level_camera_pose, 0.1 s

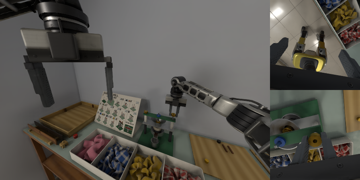R 244 317 497, 0 100 0, 91 0 -41, 27. L -118 74 185, 0 100 0, 96 0 29, 110. Base. Camera 1389, 0 30 95, 100 0 0
R561579374500600500591500459027 L470519296500600500596500529110 B500500500

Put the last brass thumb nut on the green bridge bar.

R561580374500600500591500459000
